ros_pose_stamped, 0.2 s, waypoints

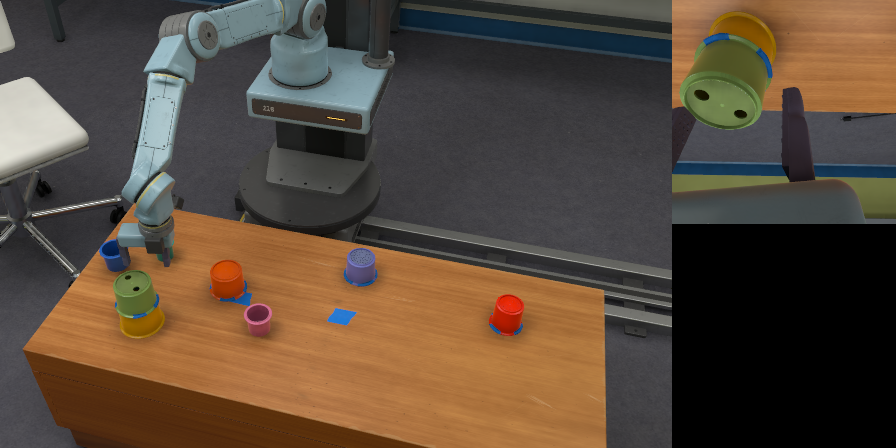R 719 -95 553, 0 -1 -100, -24 97 -1, 72. Base. Camera 1645 521 1582, -73 -19 -66, -26 97 0
pose: {position: {x: 0.7185, y: -0.0954, z: 0.5529}, orientation: {x: 0.118, y: -0.993, z: 0.004, w: 0.001}}
gripper: {position: 0.0720}
base: {forward: 0.0000, left: 0.0000, turn_left: 0.000}

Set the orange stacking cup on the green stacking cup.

pose: {position: {x: 0.6802, y: -0.0633, z: 0.5492}, orientation: {x: 0.085, y: -0.996, z: 0.004, w: 0.001}}
